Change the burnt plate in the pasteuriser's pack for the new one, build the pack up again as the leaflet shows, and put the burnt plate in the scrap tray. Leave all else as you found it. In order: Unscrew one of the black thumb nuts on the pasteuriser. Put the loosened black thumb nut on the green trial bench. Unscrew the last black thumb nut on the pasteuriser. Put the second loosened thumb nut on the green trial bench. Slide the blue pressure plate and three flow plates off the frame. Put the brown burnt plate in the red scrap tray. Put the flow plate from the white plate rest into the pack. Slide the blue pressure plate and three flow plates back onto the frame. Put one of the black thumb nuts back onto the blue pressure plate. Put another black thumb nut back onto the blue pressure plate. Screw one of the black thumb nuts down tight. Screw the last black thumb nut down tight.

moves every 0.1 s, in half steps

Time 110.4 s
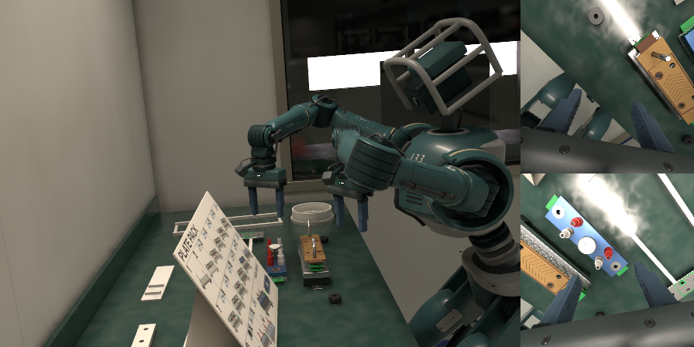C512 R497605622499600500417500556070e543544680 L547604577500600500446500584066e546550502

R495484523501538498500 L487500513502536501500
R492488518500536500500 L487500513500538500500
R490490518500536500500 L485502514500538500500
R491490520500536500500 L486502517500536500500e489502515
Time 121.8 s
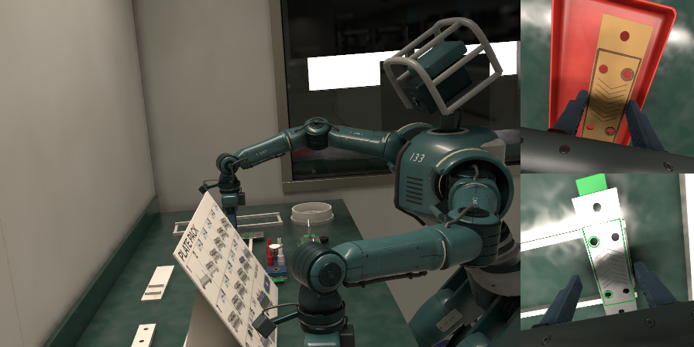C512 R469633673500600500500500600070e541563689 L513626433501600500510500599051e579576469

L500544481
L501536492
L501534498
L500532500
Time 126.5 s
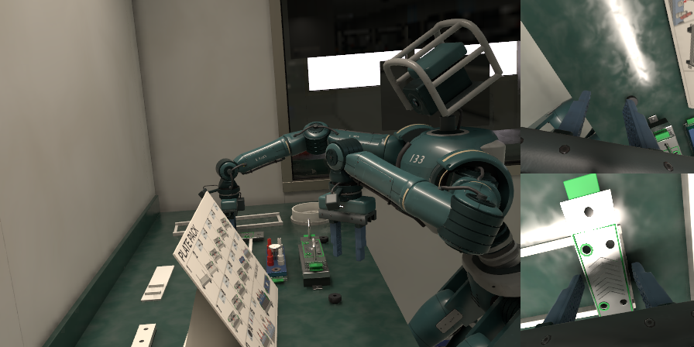C512 R468638674499600500501500600064e540566689 L537604529499600500424500565044e577570470

L532502582501474498500
L532500582502474501500
L534500584502474501500
L532500584501474498500
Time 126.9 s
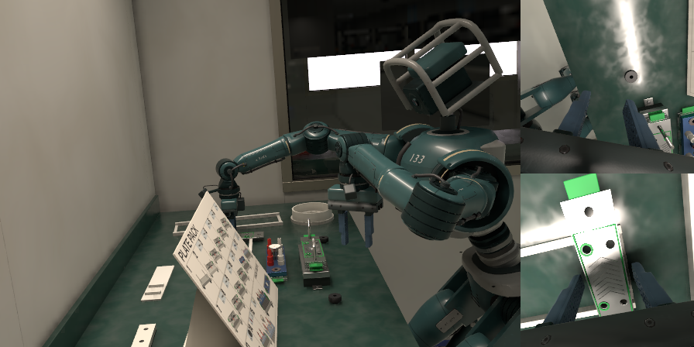C512 R468638674500600500501500600064e540566689 L546604549499600500411500546044e564565478

L528500583501474498500
L530500583502474501500e439462564
L529502579502476501500
L518502548503484499500
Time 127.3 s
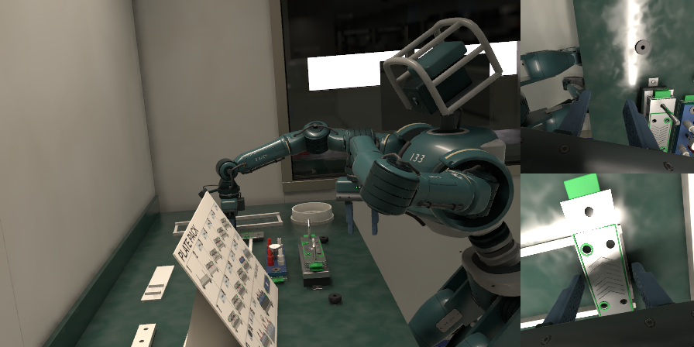C512 R468638674500600500501500600064e540566689 L552604567499600499404500529044e550557493

L504502514
hold
L500500500500500500500
hold
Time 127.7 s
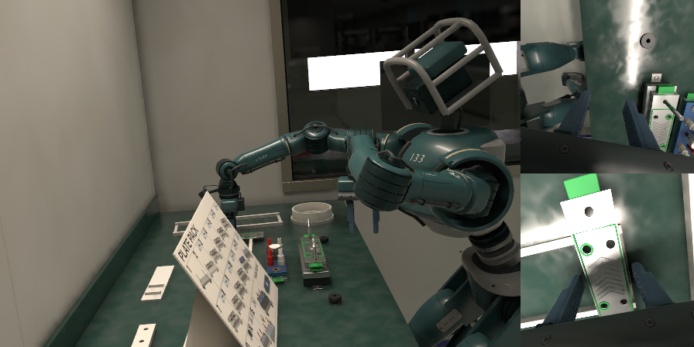C512 R468638674500600500501500600064e540566689 L553605569500600500403500526044e549557494

hold
hold
R500500500500500500460
R500500500500500500460
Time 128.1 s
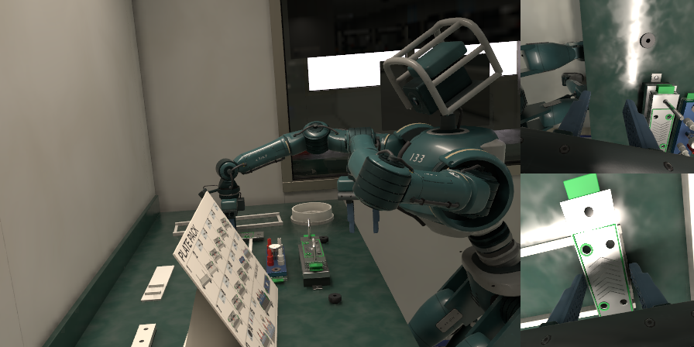C512 R468638674500600500501500600058e540566689 L553605569500600500403500526044e549557494

R501500498500500500460
R500500500500500500490
R500500500500500500490
R500500500500500500490
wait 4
R500492500
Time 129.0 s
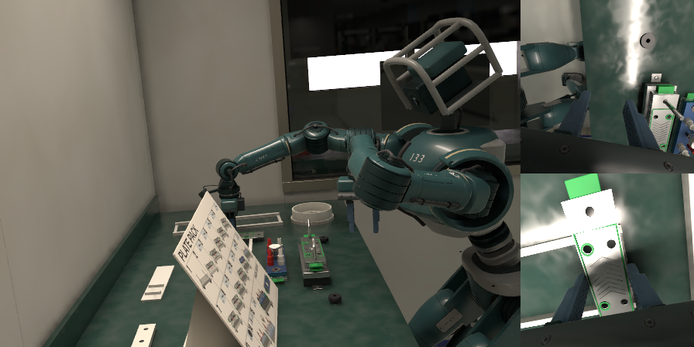C512 R468638674500600500501500600051e540566689 L553605569500600500403500526044e549557494

R501482503
R502472501
R504466499
R505464497
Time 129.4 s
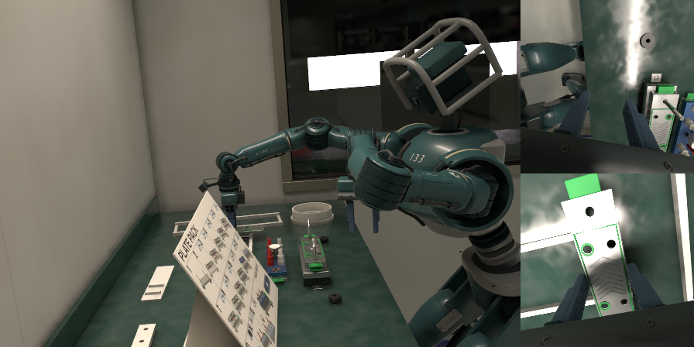C512 R469631674499600500501500600051e541563690 L553605569500600500403500526044e549557494

R506468500
R504482501
R502494501
hold
hold
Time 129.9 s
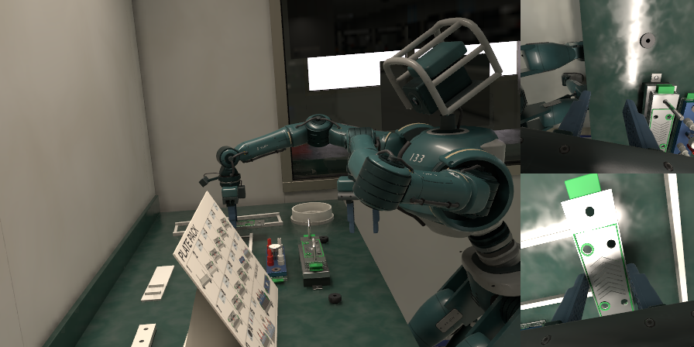C512 R470628674500600500501500600051e542561691 L553605569500600500403500526044e549557494

R511480485500488500500
R521458469500474500500
R527448462500468500500
R529450461501470498500
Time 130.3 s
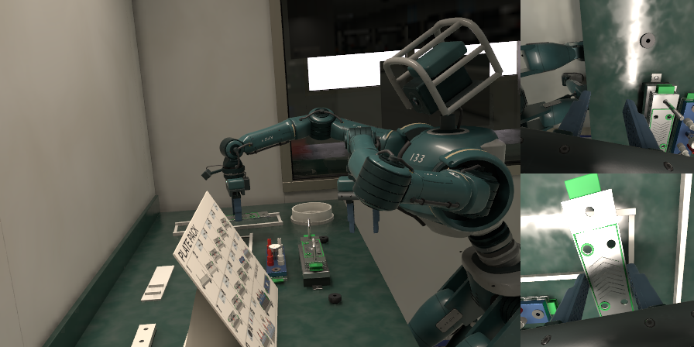C512 R474619668499600500482499598051e544556692 L553605569500600500403500526044e549557494

R529452461501470498500
R530452459498468499500
R534466452498468499500
R537482443500468500500
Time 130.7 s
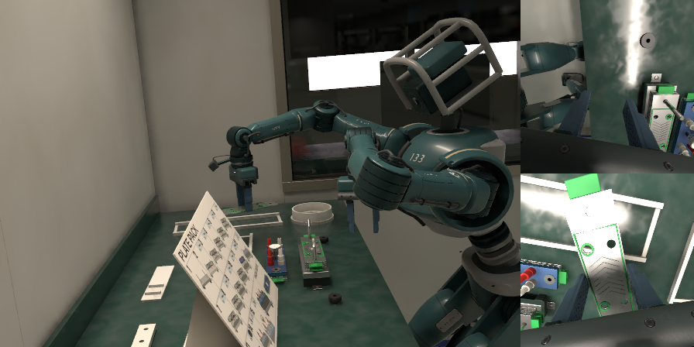C512 R482611658500600500459500591051e547550693 L553605569500600500403500526044e549557494

R539492439500466500500e506480494
R541492440500466500500
R540490441501468498500
R537488443499466497500
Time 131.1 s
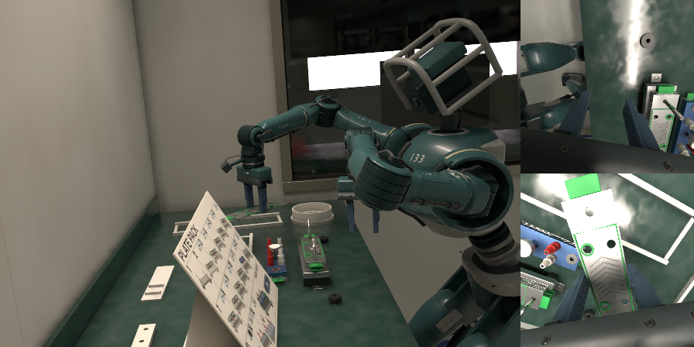C512 R490609645500600501437499577051e548546692 L553605569500600500403500526044e549557494

R539488443498466499500
R542488442500468500500
R544490441500466500500
R545492439500466500500
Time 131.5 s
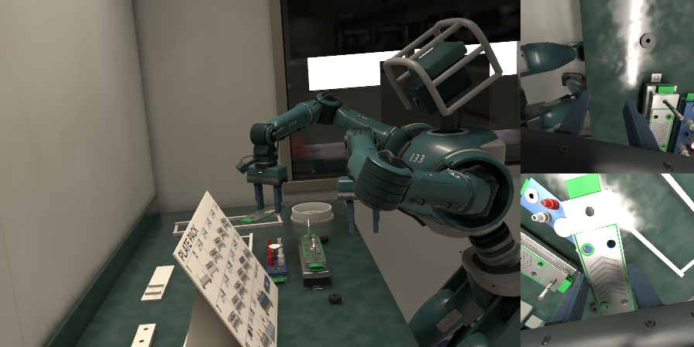C512 R500607632499600500419499558051e548544689 L553605569500600500403500526044e549557494

R545492439500466500500
R543492438499466497500
R541492438499466497500e493486470
R541494440500468500500
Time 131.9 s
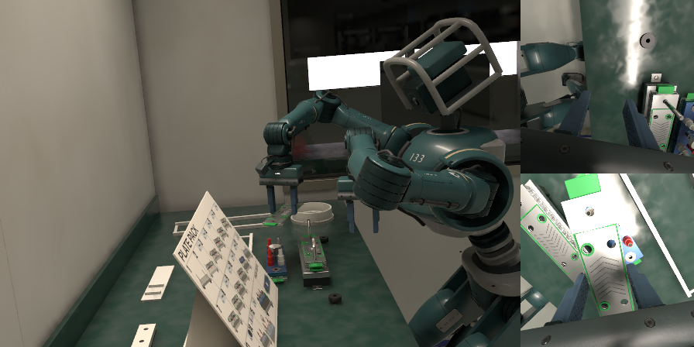C512 R509605618500600500407500535051e546542683 L553605569500600500403500526044e549557494

R542492440500466500500
R541492446500468500500
R534496459498476499500
R529500467498482499500
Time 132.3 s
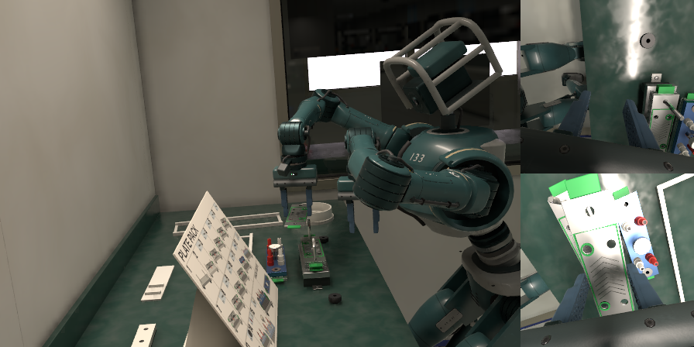C512 R517604607500600500401500515051e545540677 L553605569500600500403500526044e549557494

R525504474500484500500
R525506474500484500500
R527504475500486500500
R526504477500488500500
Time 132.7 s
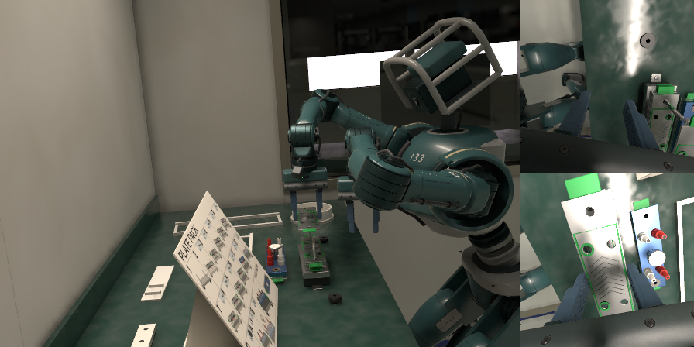C512 R523605602500600500400500504051e544540673 L553605569500600500403500526044e549557494

R516510484500492500500
R504514493
R500514500
R500514500
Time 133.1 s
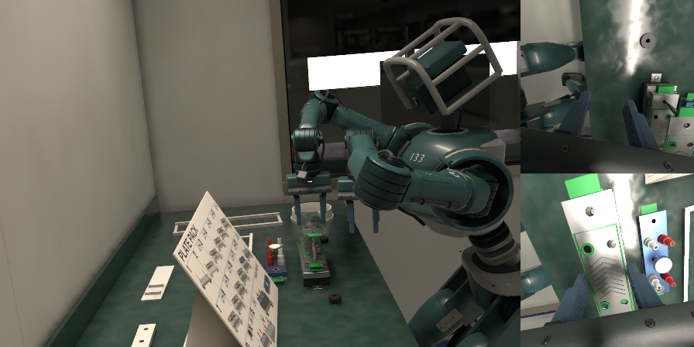C512 R525608600500600500400500501051e543541672 L553605569500600500403500526044e549557494

hold
hold
hold
R499502502
R497504501
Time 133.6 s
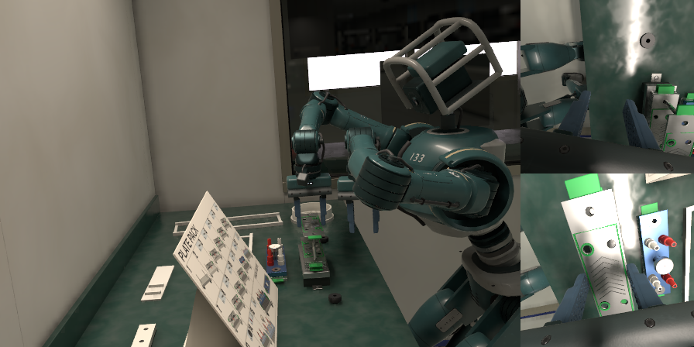C512 R524609600500600500400500501051e543541672 L553605569500600500403500526044e549557494

R497506501
R498506499
R500506500
R500508500
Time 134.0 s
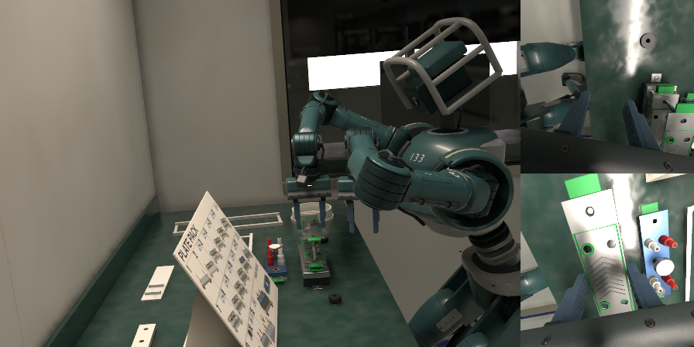C512 R524610600500600500400500501051e542542672 L553605569500600500403500526044e549557494

R498508499
R498508499
hold
hold
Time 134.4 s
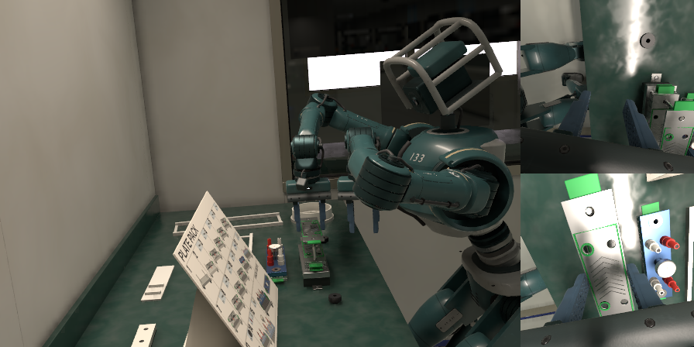C512 R524612600500600500400500501051e542543672 L553605569500600500403500526044e549557494

hold
R500508500
R502516501
R500520500
R500520500e499502497
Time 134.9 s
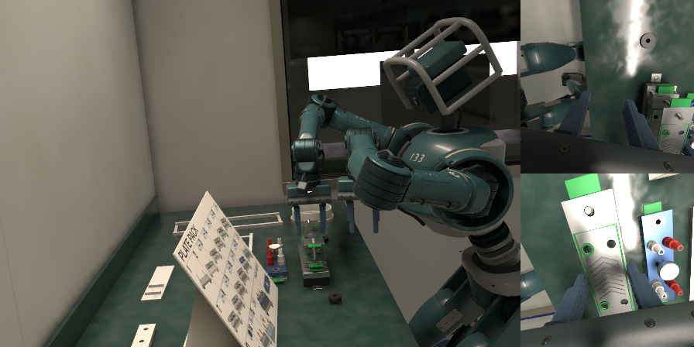C512 R524615600500600500400500501051e541544672 L553605569500600500403500526044e549557494

R500520500
R500518500
R499518502
R500520500
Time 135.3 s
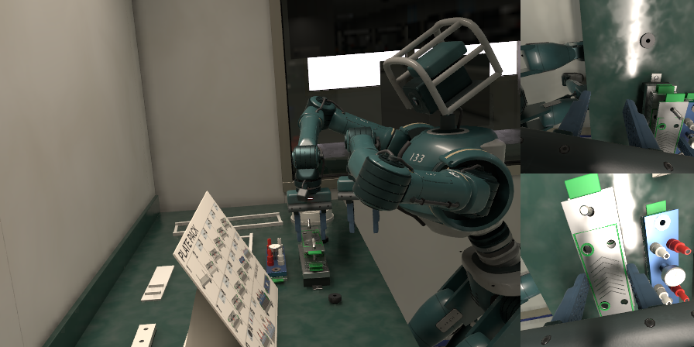C512 R524619600500600500400500501051e541545671 L553605569500600500403500526044e549557494

R500520500
R500518500
R500512500
R500508500
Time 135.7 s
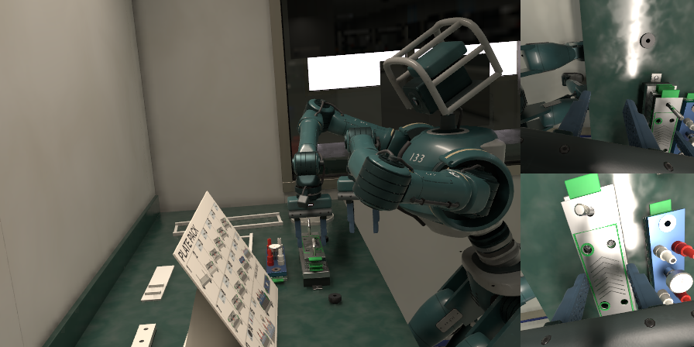C512 R524623600500600500400500501051e540547671 L553605569500600500403500526044e549557494

R498506499
R497504501
R499504502
R500506500
